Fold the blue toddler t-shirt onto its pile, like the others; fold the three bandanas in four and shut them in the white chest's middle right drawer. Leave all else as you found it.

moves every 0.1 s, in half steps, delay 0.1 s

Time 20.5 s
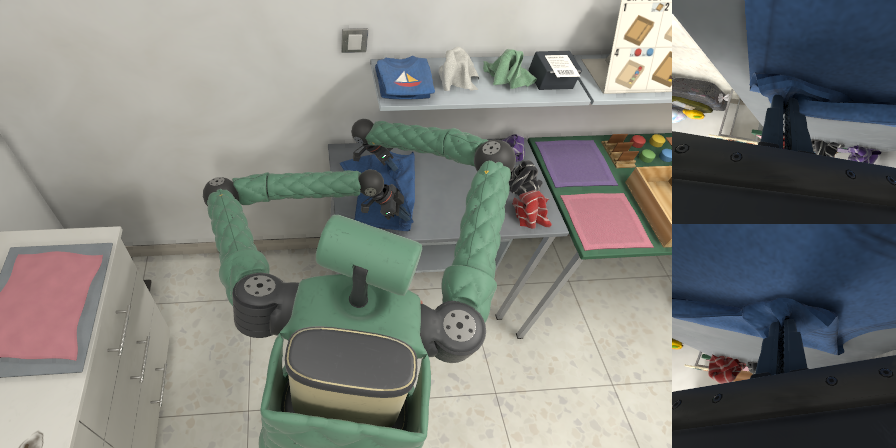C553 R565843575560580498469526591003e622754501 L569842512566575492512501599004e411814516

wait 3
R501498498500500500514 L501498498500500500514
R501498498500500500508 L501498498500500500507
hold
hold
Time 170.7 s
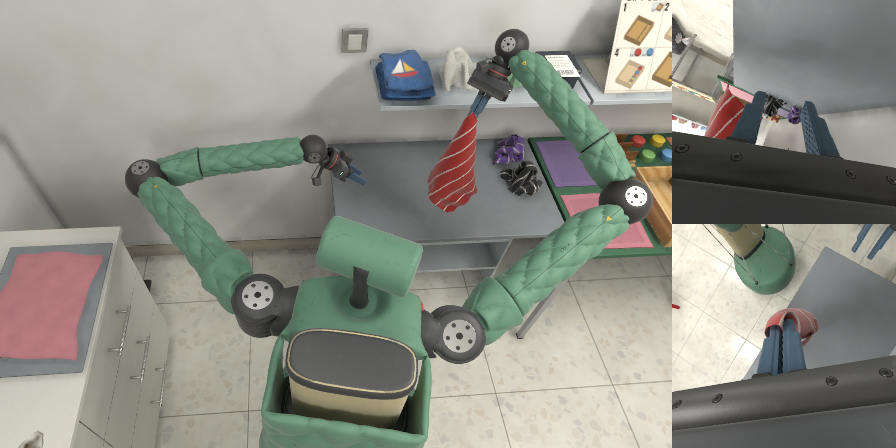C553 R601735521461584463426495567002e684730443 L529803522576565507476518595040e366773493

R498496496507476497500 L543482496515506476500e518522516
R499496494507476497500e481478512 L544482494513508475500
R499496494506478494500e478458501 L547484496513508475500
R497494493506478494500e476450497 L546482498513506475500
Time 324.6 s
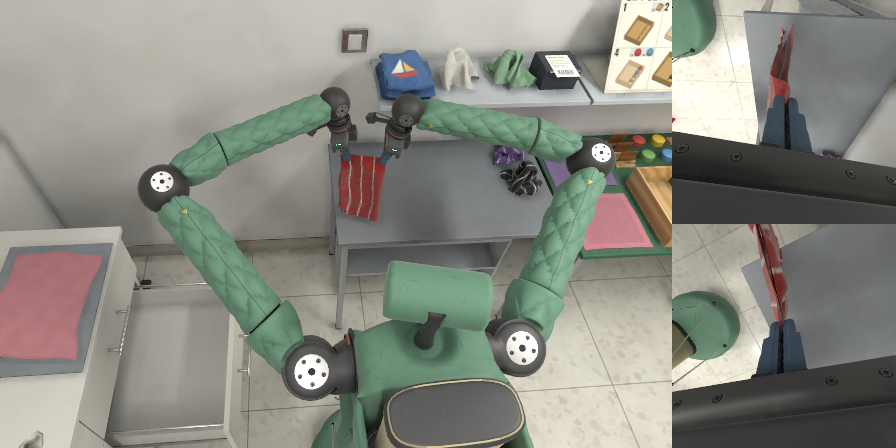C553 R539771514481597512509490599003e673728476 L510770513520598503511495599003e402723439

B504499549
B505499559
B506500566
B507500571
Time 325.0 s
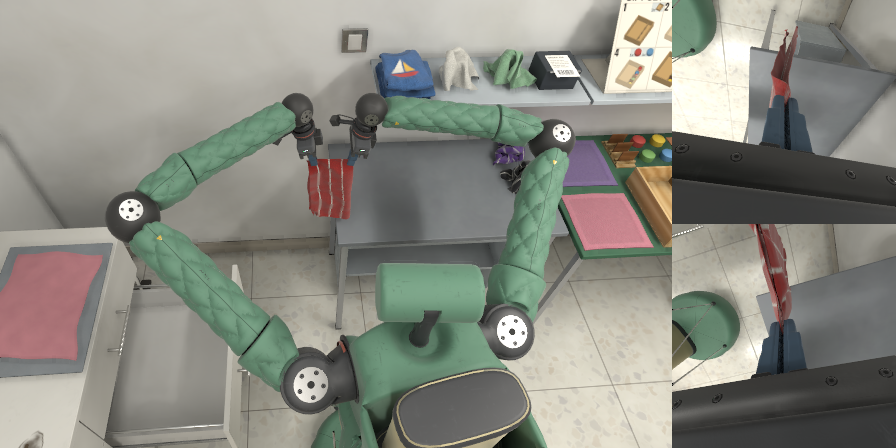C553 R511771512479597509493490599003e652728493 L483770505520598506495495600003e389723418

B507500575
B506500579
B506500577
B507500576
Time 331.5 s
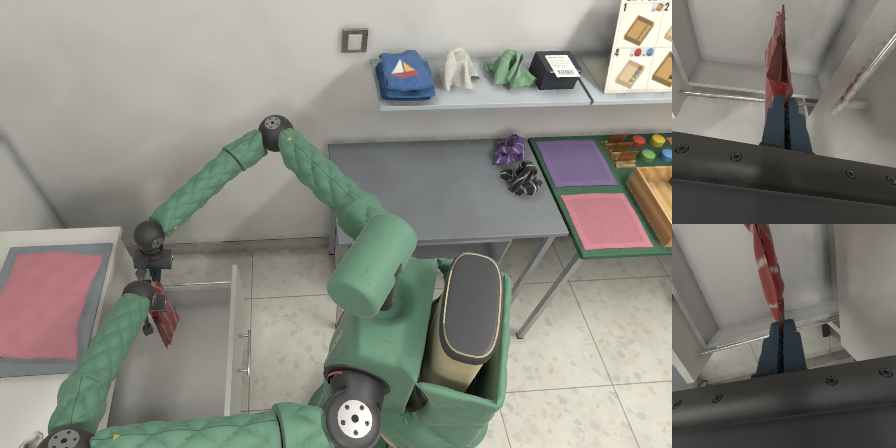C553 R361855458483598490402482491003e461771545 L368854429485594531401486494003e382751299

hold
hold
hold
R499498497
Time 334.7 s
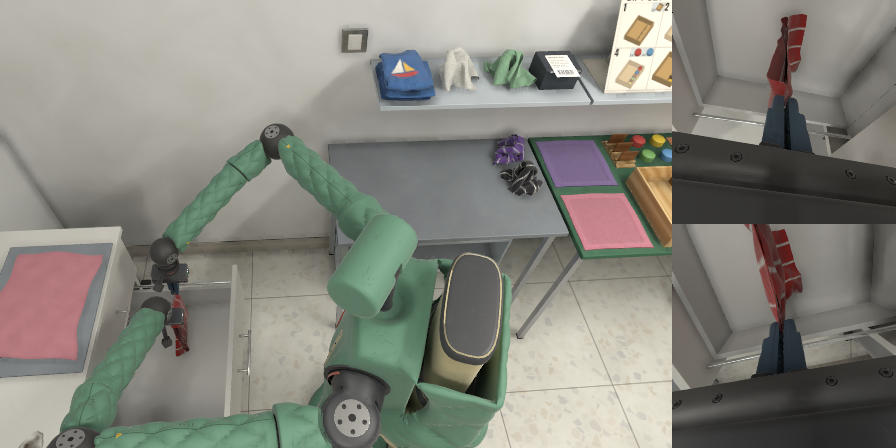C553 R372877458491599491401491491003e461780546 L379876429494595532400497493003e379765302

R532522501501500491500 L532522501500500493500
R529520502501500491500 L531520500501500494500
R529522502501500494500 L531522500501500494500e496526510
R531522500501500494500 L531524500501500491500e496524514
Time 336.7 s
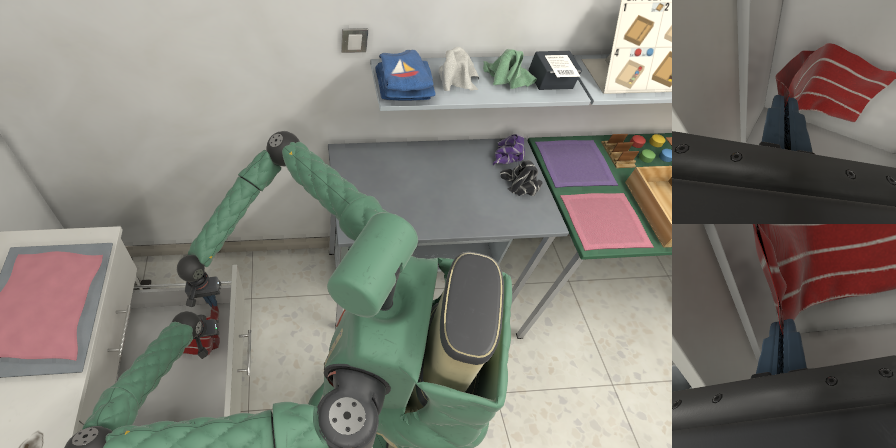C553 R400901460515599493401514491003e465791548 L407900432516593533402520493003e378785308

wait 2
L499498497
R496500500501500498500 L495500497501500498500
R488504497 L489502495
R480510497499498497500 L482506496499500497500
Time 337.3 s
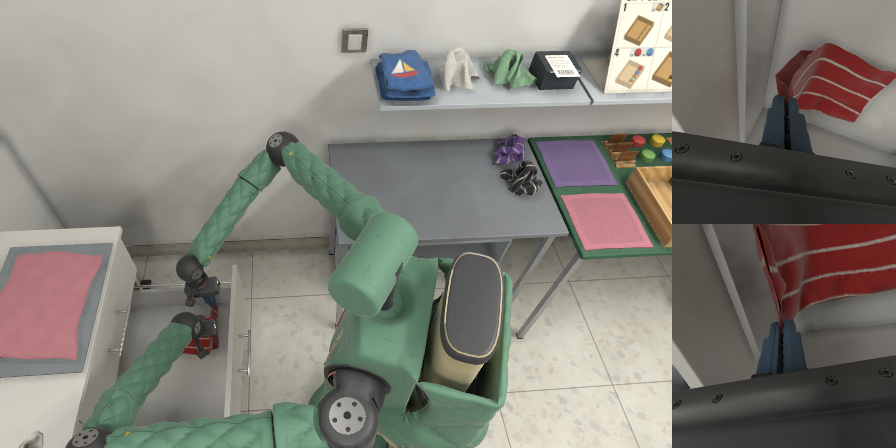C553 R399901460516599493401515491003e465791548 L406900432517593533402520493003e378785308

R476514497500498496500 L475510494500498496500
R473514498500498496500 L474512496500498496500
R472514497502498497500 L473514495500498496500
R473514498502498497500 L475512494
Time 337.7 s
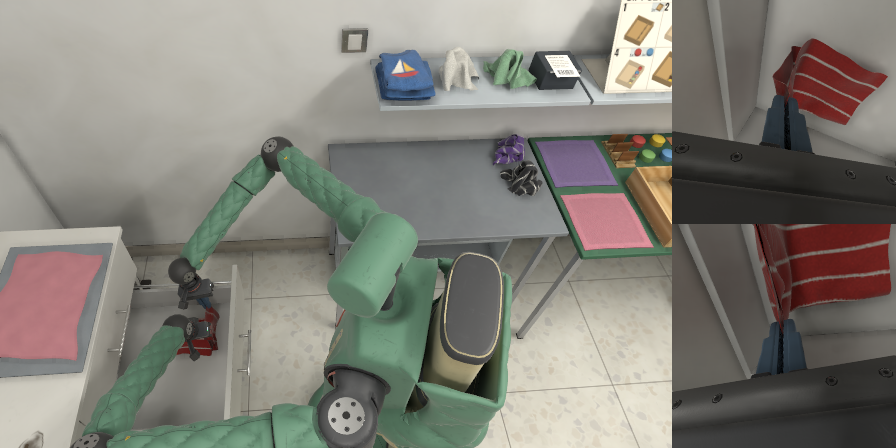C553 R394905460519598493402518490003e461793545 L400903431520592533403524493003e378788306

R473514498500500496500 L474512493501498498500e502524501
R473516498e472518473 L474512496499498497500e502524501
R473516498 L474514496499500497500e501524506
R472514499501498498500 L474516496
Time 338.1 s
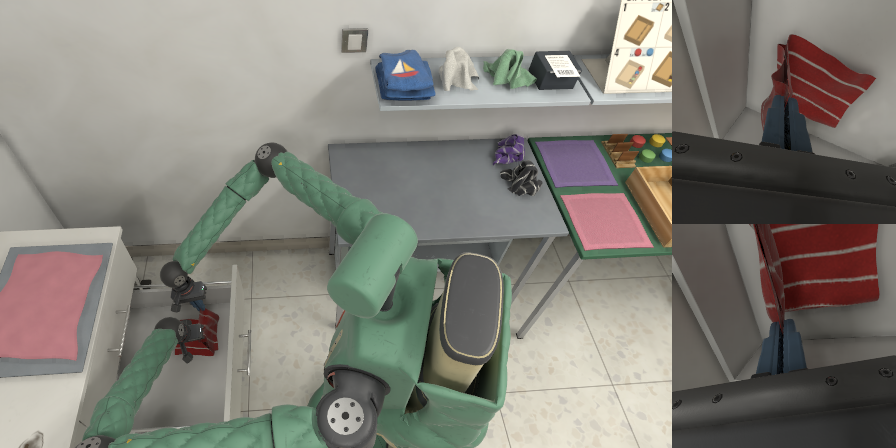C553 R387909459521597493403521490003e456796540 L394906430521592533404526492003e379792305

R475516499 L474516496501500498500
R473518498 L476516497499498497500
R475518499500500500500 L476518497
R476516497499498497500 L476520497
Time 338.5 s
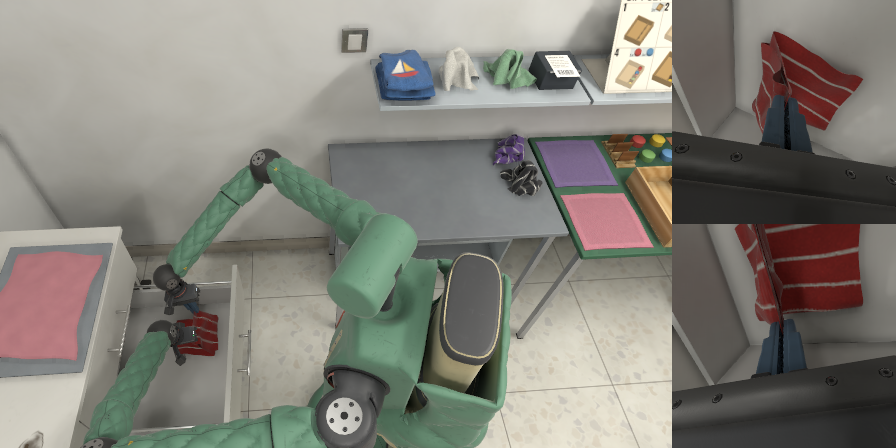C553 R381913459523597493403522489003e452799536 L388910430523591533404527491003e379795305

R475518499 L476520497498500499500
R475518499 L476518497
R478520498 L478518498500498500500
R477520500499500502500 L478518498
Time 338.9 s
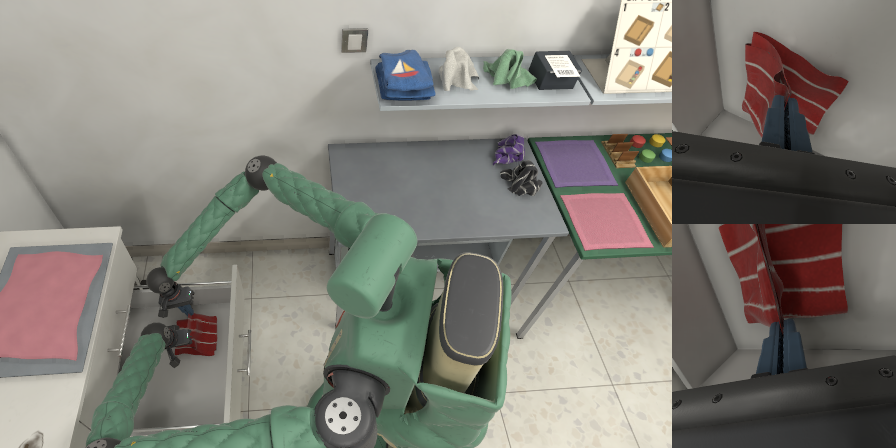C553 R376918459524597493403523488003e448802532 L383915430524592533404528491003e380800306

R475518499 L478518498499498502500e502524515
R476520497499498502500 L478520498e502522520
R478522498 L478520498497500501500
R478522501499498502500 L479522496
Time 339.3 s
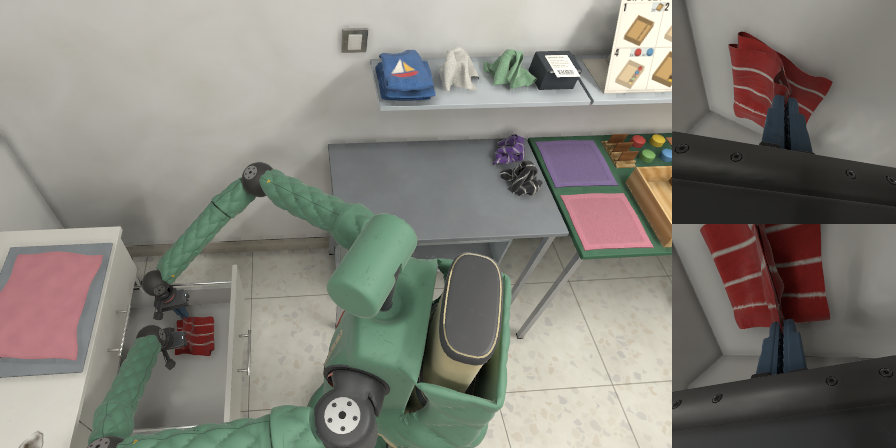C553 R370923459524597492403523487003e445806527 L378920430523592532404527490003e380803308

R479522499 L480522497499498502500
R482526498501500503500 L483524497500498504500
R485526498500500504500 L486526496
R489520498 L490522496
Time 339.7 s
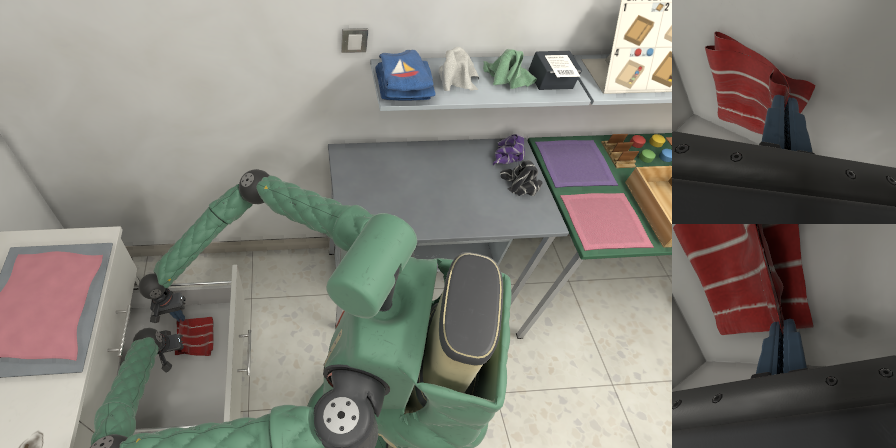C553 R366929458523597491403521487003e443810523 L373926430521592531404526489003e380807310

R493514500501500503500 L492514498499500502500
hold
hold
hold
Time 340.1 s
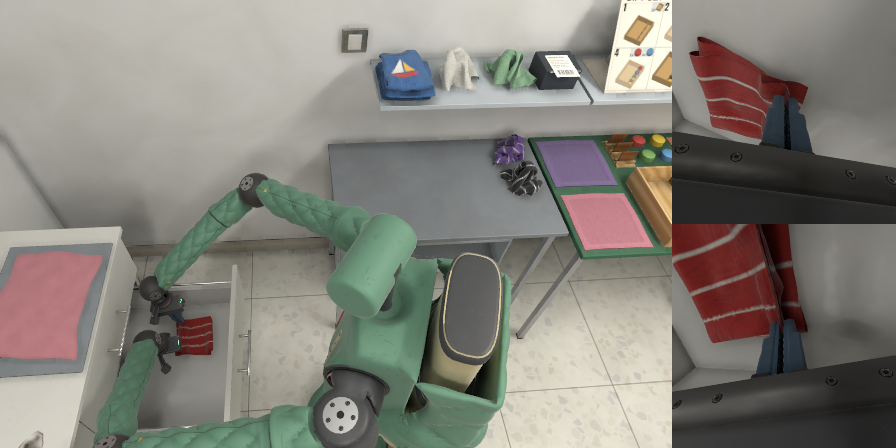C553 R364932458521597491403520487003e442813522 L372929429521593531404525489003e381810311

hold
R500498500501500503506 L500500500501500503514
R500500500501500503513 L502500501
L502500501501500503500e499506516
R499498497499500502500 L501500503e499506516
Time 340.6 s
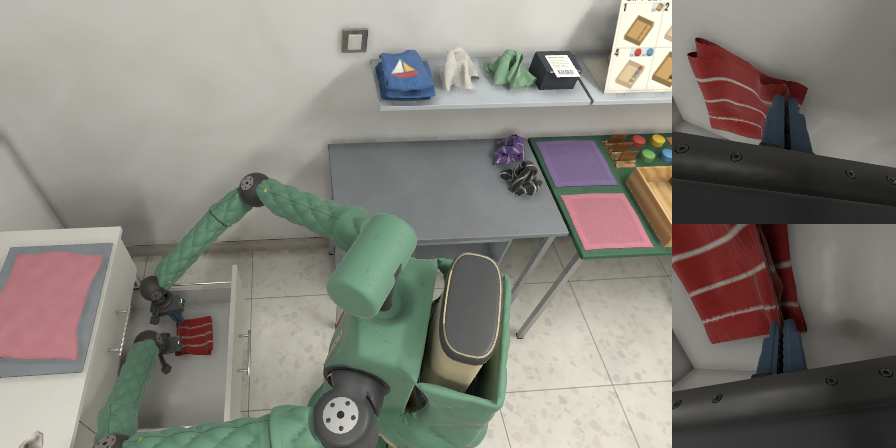C553 R364932458520598491403519487010e443813522 L372930430520593531404524489004e381810311

L501498503499500502497e502510513
hold
hold
hold
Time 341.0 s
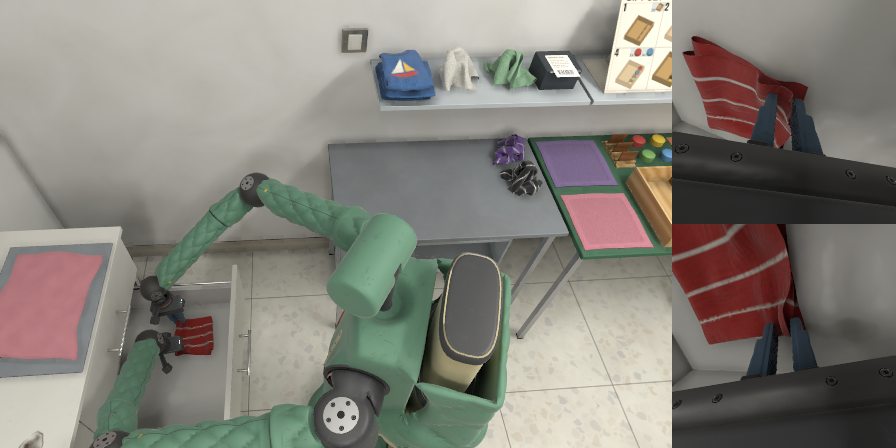C553 R364932458519598490403518487016e443813522 L372930430519593531403523489015e381808313

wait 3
L501496498500500500505
L502496501
hold
L503498499502500501497
hold
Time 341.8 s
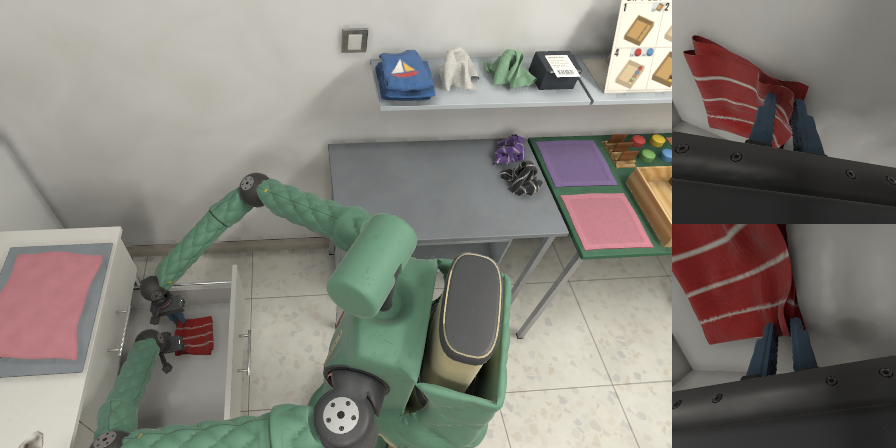C553 R364932458519598490403518487016e443813522 L372930430519593531403523489019e381808313

L501496498
hold
hold
hold
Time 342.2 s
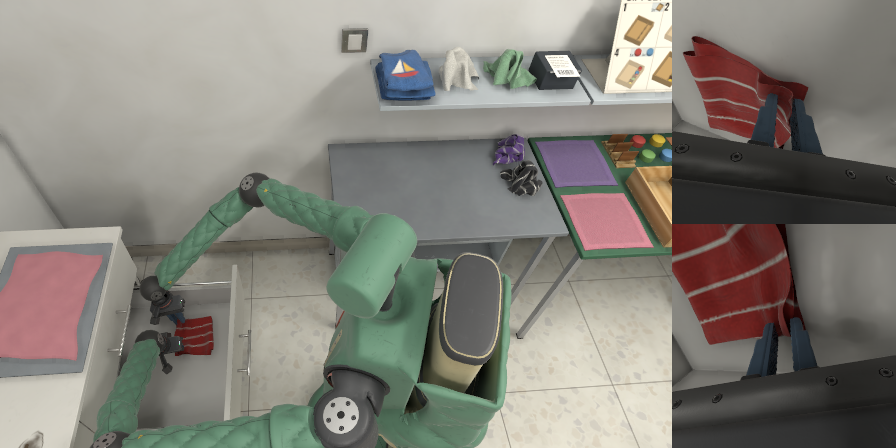C553 R364932458519598490403518487016e443813522 L372930430519593532403523489016e381808312

R498498499500500504500 L497498498498500503500
R494498499499498509505 L492498498498500508504
R489498498500498512500 L488498497497500512500
R486498496499500516500 L483498497498500515500
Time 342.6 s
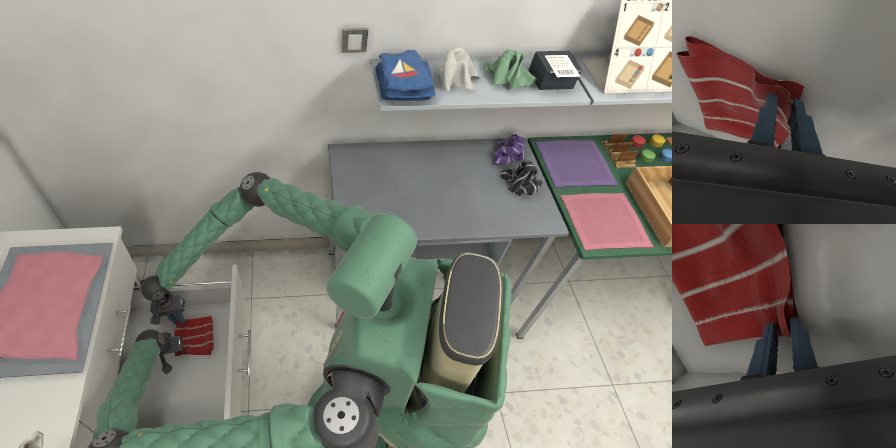C553 R363932458515598490402514486016e443813523 L371930430515594530403519489017e380807313

R483500497498500518497 L483498497497498517500
R485498498498500518500e502502501 L484496495497498517500
R485496498498500518500 L483496497497500517497
R482494498498500518500 L484496495498500518496e500506512
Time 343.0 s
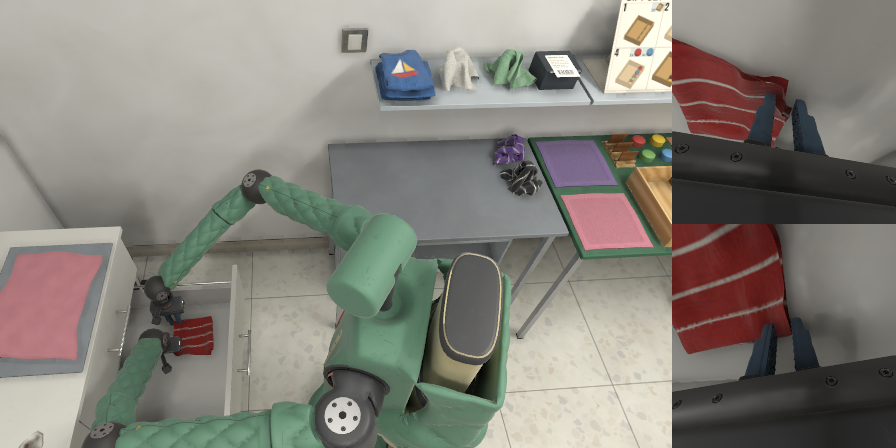C553 R359933457503599489401501486018e445812525 L367931429503596528401507488020e379803315

R483494497497500517500 L486494496498500518500e502514504
R489492495497500517500 L489494495497500517503e502516504
R495486497499500513500 L494486499498500515500e502510501
R499478497498500511505 L499478497500500512500e499496502
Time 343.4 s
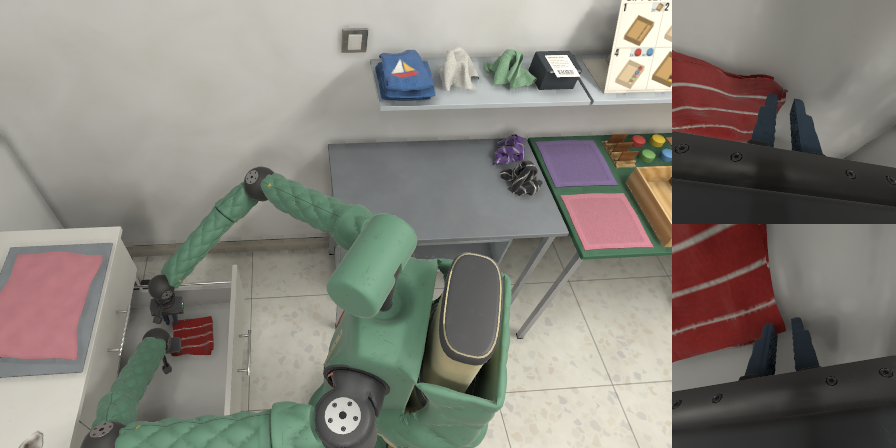C553 R356932457491599487402489486018e446811527 L364931429491596527401494488016e379802316

R502466497499500509500 L502466497499500509500e498488499
R504460498499502509500 L504460498499500509500e497482501
R505458496499502506497 L508460498e498486499
R508460498 L508462498499500502500e498486499
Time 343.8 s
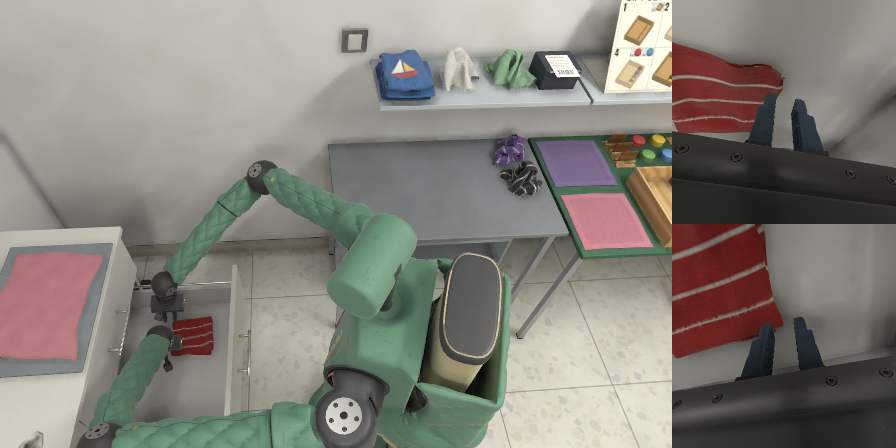C553 R356926456484598487403482487023e449807531 L364925428485595527402487488019e379798314

R508462498 L508464498498500499504e498486503
R511466497 L508466498498502499500
R513466498499500497500 L511464497
R515464498 L514464497
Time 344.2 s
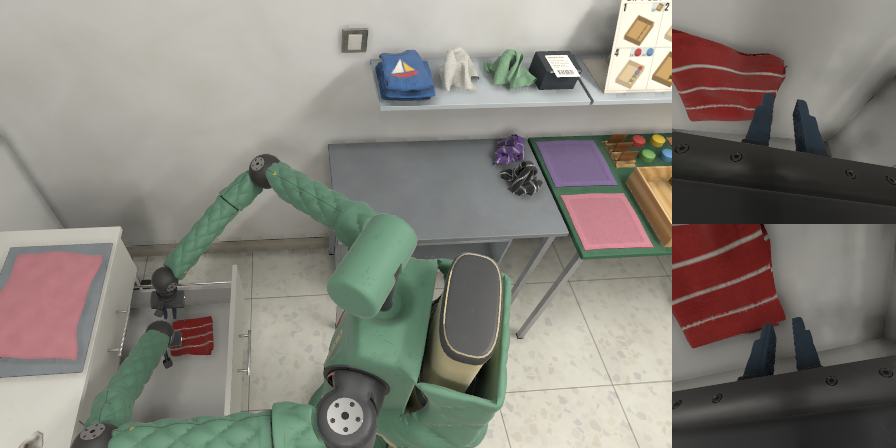C553 R358918456484598486403482487020e451803534 L366917428485595526401487489023e378793312

R515464498 L515466498499500497500
R517466496499502497505 L514466497
R515468498 L515468498499502497500
R517468499 L517470496499502497503e499486502
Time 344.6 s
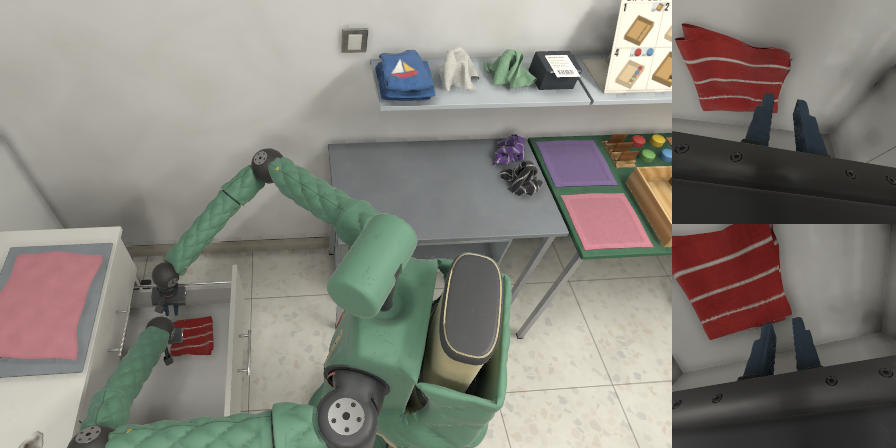C553 R361911456485598486402484488020e453799537 L369910428486596525401489489023e378788310

R514472499 L514476497e499486506
R511478497499500497497 L511480497e500498504
R507490497 L508488498500500500496e500504504
Le500506504
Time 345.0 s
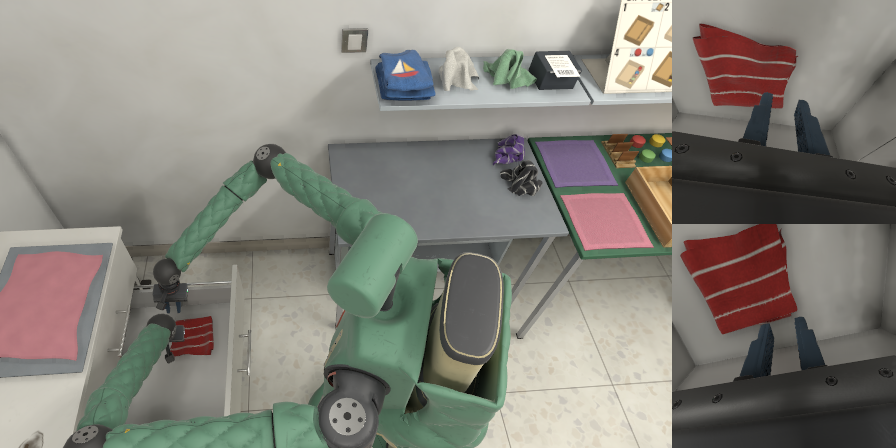C553 R364906456486598485402485488025e455796539 L371906427487596525401490490026e378784309

hold
hold
hold
hold
R506478499500502500504 L504478498499500497500
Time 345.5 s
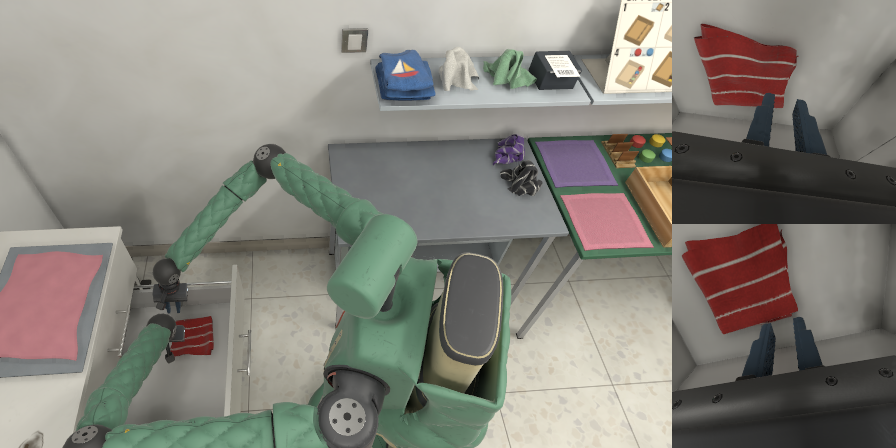C553 R364906456487598485402485488022e455797539 L371906427487596525401490490022e378784309

R508456498500502500503 L508456498499502497503
R511430497501504498500e501466506 L512430496497502498500
R514414497500504496500 L514416492495502497505
R515406495500504496500 L515406491496502495500e503448488
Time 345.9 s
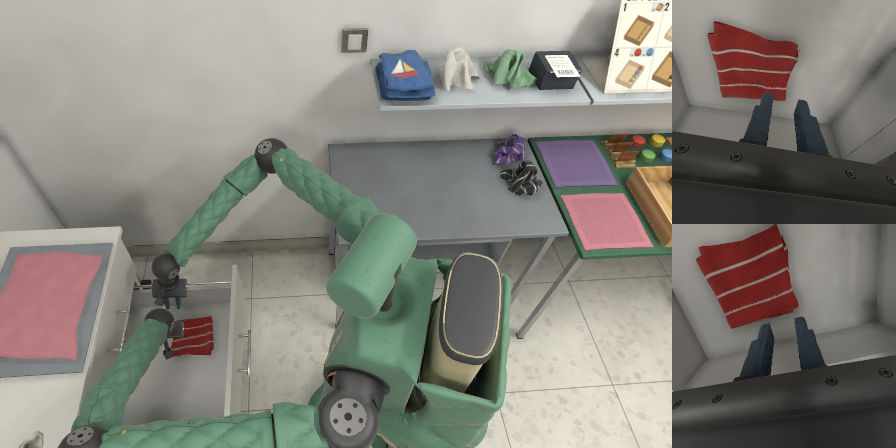C553 R366896456487598486402486490025e456792541 L373895427489597523401491491027e378779307

R515412495500504496505 L515410488496502495503e505452489
R515410495499506497500 L510410487496502495500e506454487
R515414495500506496506 L509416485496504495500e507462485
R511412493502508497500 L508414484496506495500e507462481
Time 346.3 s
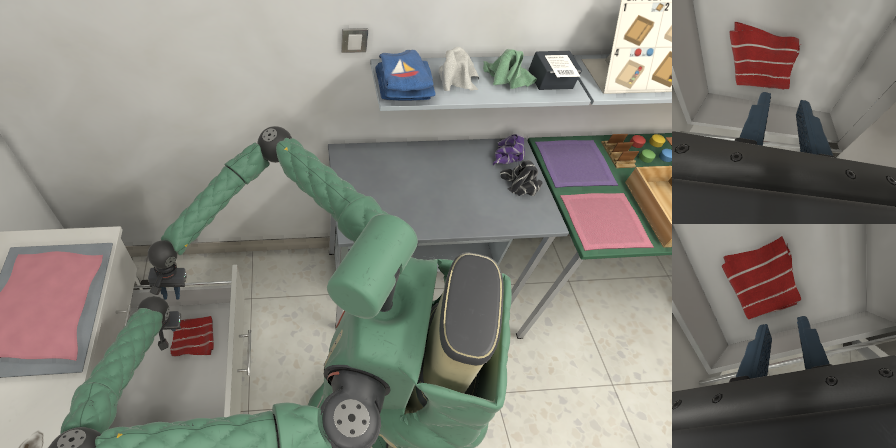C553 R369877455489598486401488494031e459782544 L376876424493598521400494493030e379766302

R511418490502510497500 L507420481495510497500e508466484
R509418489505512496500 L506416475495512497500e510464476
R510422487507512497500 L506422471495514497504e511470474
R510420483507512497506 L503422462494514499500e513472468
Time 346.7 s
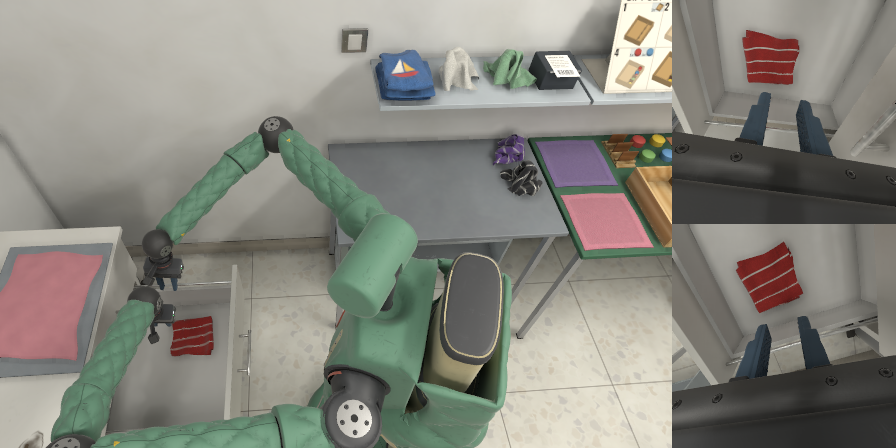C553 R371860453491599489400491501031e460772545 L377858419497598518400497500030e382755296

R510420480505512496504 L503422453494514499505e516472458
R509422477505512496500 L502424447494514499500e517476457
R509426475507514497500 L501426444495514497500e519476453
R507426474507514497500 L499426441495514497500e522478450
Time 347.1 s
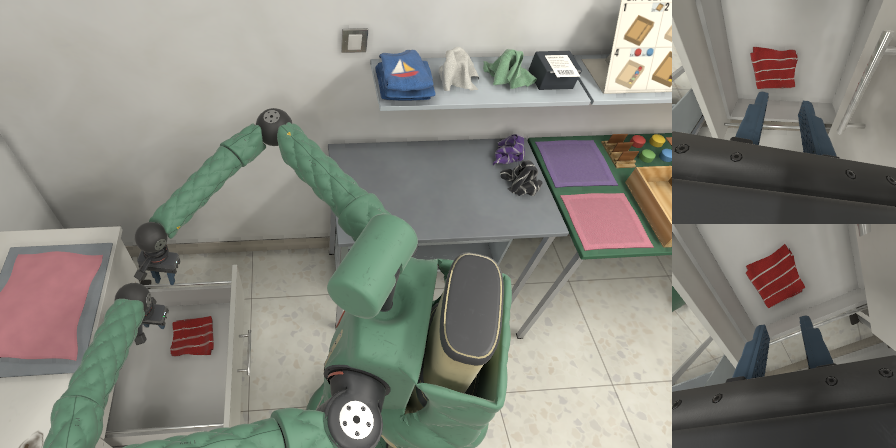C553 R373843449492600494401493511035e460763544 L377842409499599514401498511035e386747286

R506426471507512497500 L498426435494514499500e525480445
R504426470507512497500 L498428431494514499500e526482446
R506430468505512496505 L496430430494514499505e527484449
R506446475504510498500 L496446441495510497500e521492459
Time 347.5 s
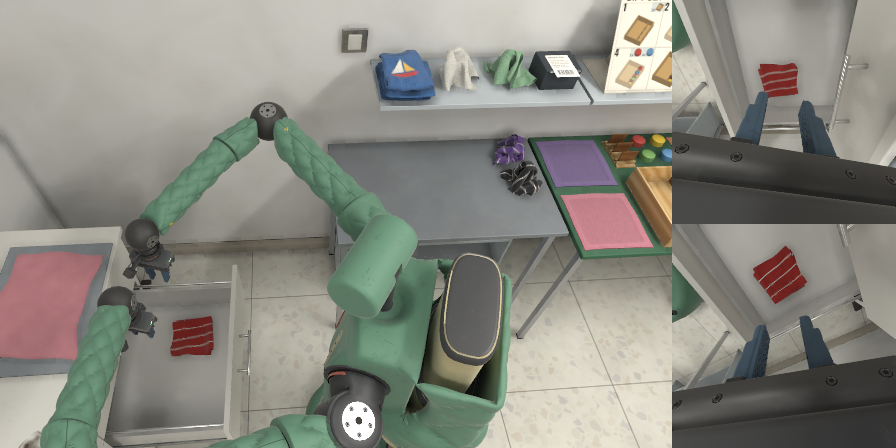C553 R373828443494600499402494520035e457753539 L375826394502600510402500522035e392741273

R504462482504508498500 L496460457497508498500
R502480492 L498480480498504499497
R501492498500500500505
R502498501500500500505
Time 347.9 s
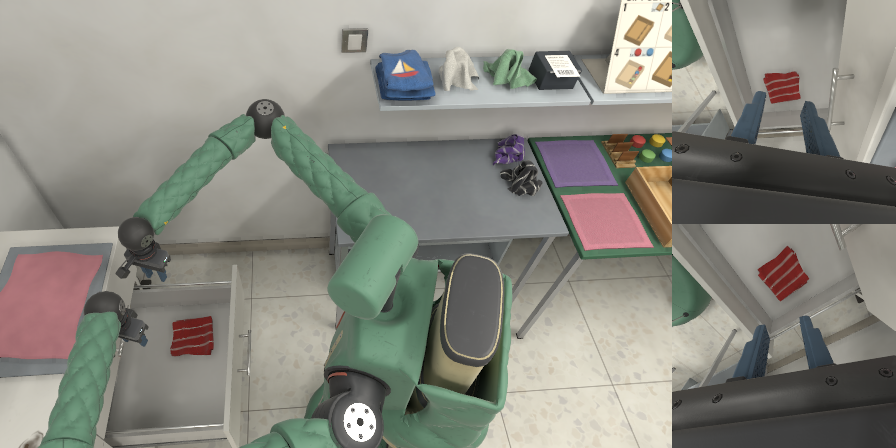C553 R374821439495600502403495524035e455748536 L374819386504600508404501527040e397739264

R502498501500500500505 L503496502
R503496499500500500497 L503496499
R503496499
hold
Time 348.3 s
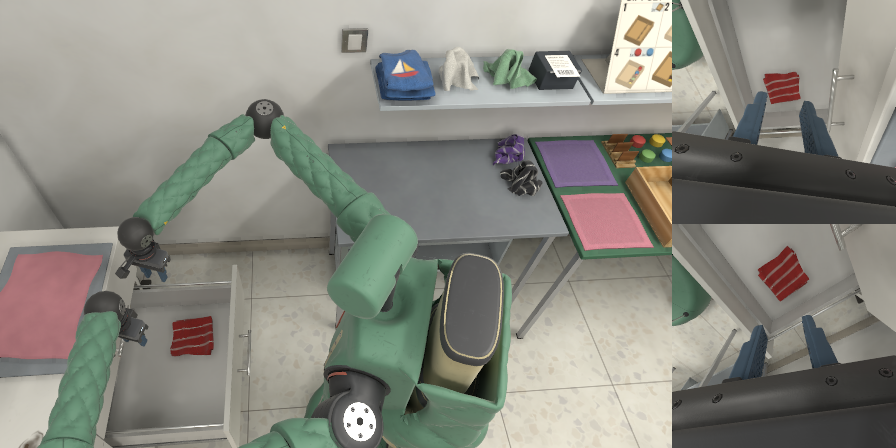C553 R374821439496600502403495524040e454748535 L374819386503600508404501526037e397739264

R502498501
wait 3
R503496502 L503496502
hold
R503498502
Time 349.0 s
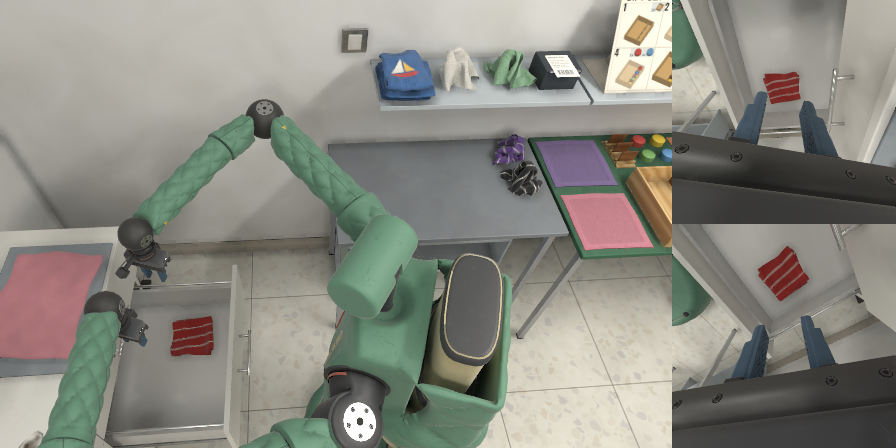C553 R374821439496600502403495524037e455748536 L374819386504600508404501526037e397739264

hold
L502498501
hold
B498504496
B492514484
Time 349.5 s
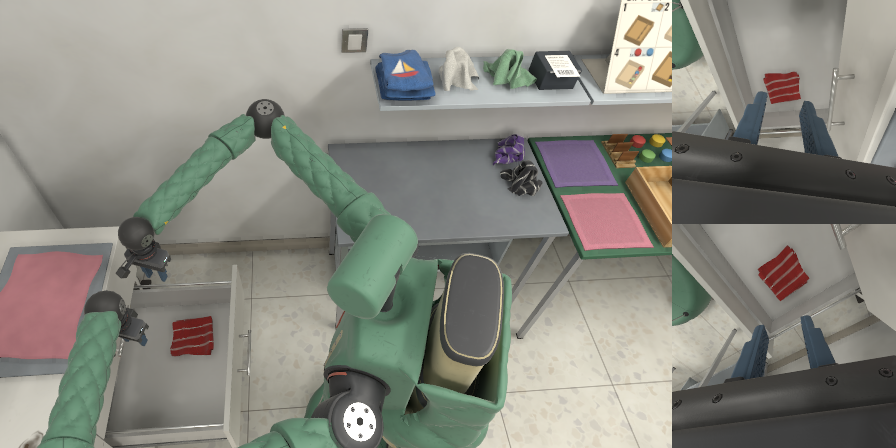C553 R374821439496600502403495524037e455748536 L374819386504600508404501526037e397739265

B485527468
B479538455
B476544449
B477544450
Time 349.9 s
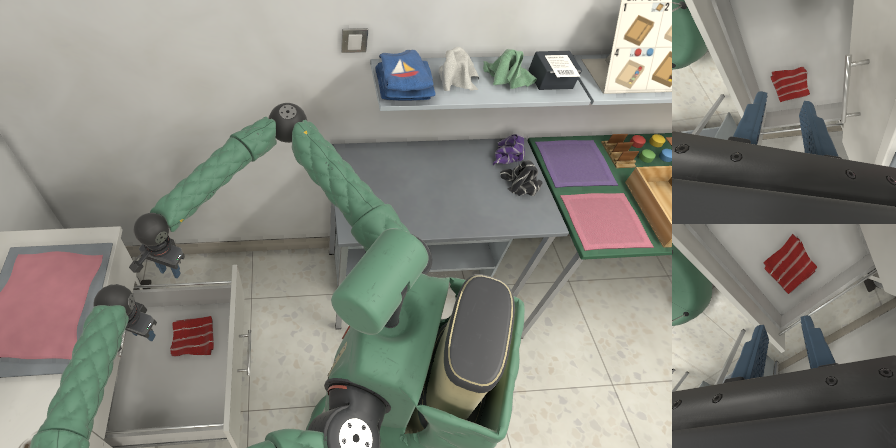C553 R385821443496600502406495535037e472748531 L380819390504600507407501537037e391739266

B480537457
B485526468
B493512485
R503498507 L503496507499500502500 B498503492
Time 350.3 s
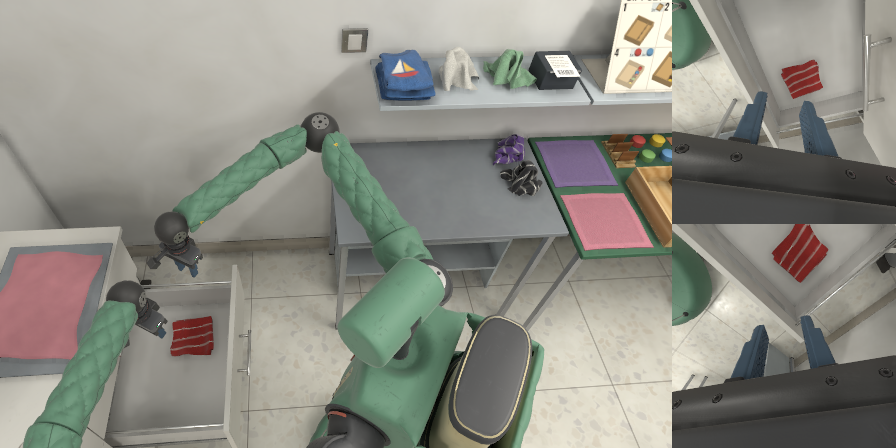C553 R397821445496600503411495545037e495748522 L385819393505600507412501547037e381739270

B500500488
B500499480
B499499473
B498499464
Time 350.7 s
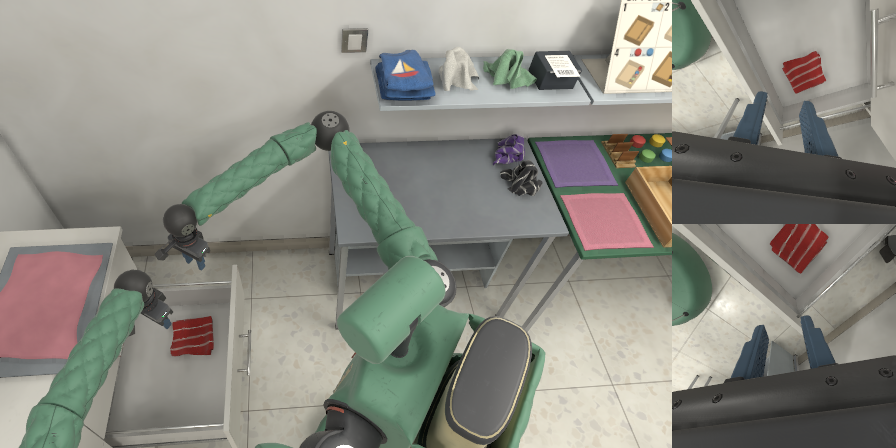C553 R402821452496600503413495549037e503748523 L388820401505600506414501551037e378739276

B498499455
B499498450
B498498442
L502498501 B498498435
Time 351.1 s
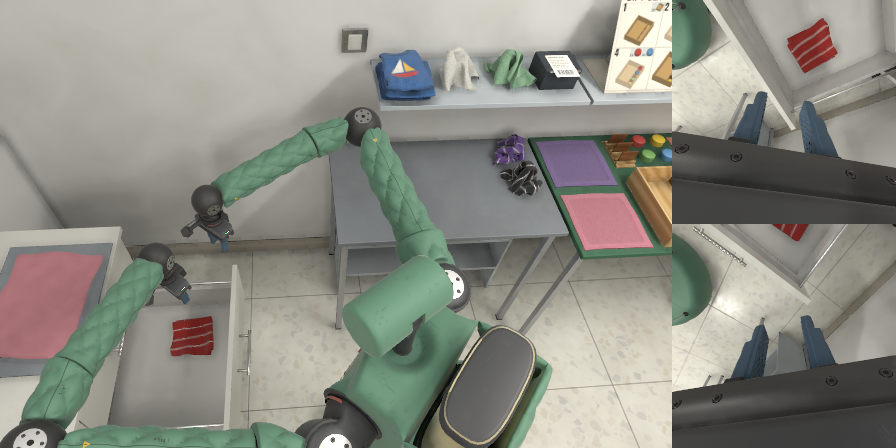C553 R419821472497600504421495561037e527748528 L398819423506600506422501562037e372739298

B498498432
B497498425
B496498422
B497498420
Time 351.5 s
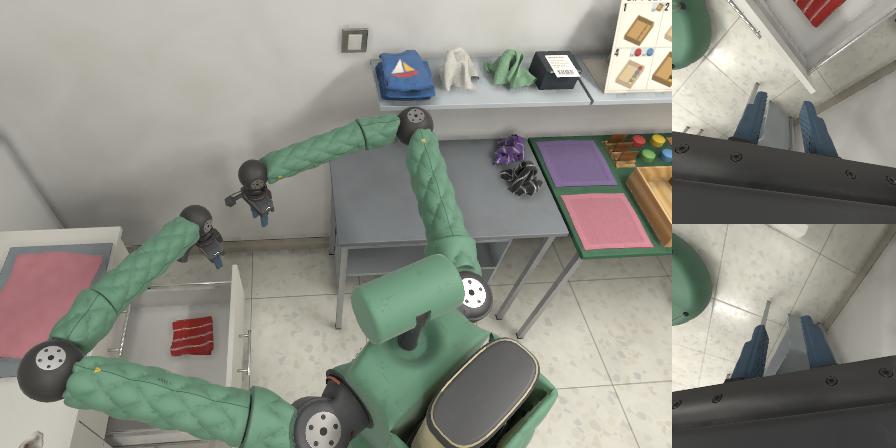C553 R450821497498600504435495576037e566748529 L420819454507600504437501578037e367739336

B497498420
B497498417
B496498415
B496498418
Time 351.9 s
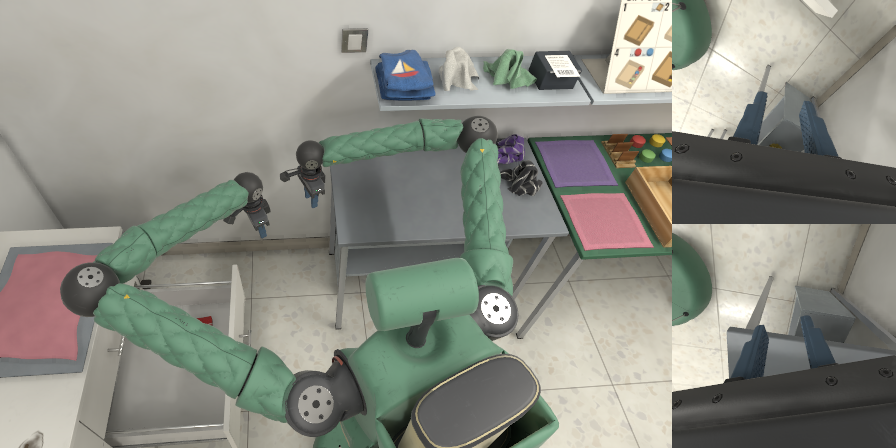C553 R492821517499600505456495590037e612748520 L451819482508600503458501591037e372739381

B497498420
B497498423
B497499426
B497499431
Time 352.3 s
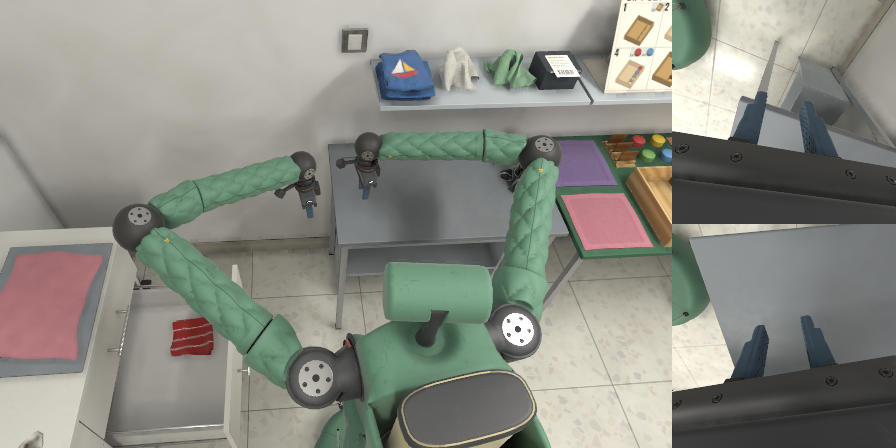C553 R536821526500600505478495598037e653748500 L488819502508600501480501598037e387738422

B498498437
B498498443
B498499448
B498499457
